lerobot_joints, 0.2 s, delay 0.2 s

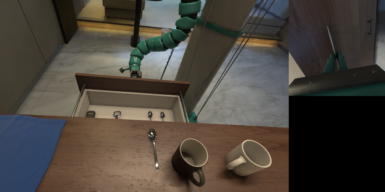R joints 76 -6 -6 20 46 -35 -36, 418 -146 93, 66 68 -33, -23 -23 -94, 12. Torso joints 780. Camera 878 277 704, -55 -40 -73, -69 72 12
{"j1.pos": 76.1, "j2.pos": -5.8, "j3.pos": -5.6, "j4.pos": 20.4, "j5.pos": 46.4, "j6.pos": -35.4, "j7.pos": -35.6, "grip.pos": 11, "t1.pos": 780.0}

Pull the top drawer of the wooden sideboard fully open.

{"j1.pos": 71.9, "j2.pos": -4.3, "j3.pos": 1.3, "j4.pos": 19.6, "j5.pos": 61.8, "j6.pos": -35.0, "j7.pos": -33.4, "grip.pos": 0, "t1.pos": 780.0}
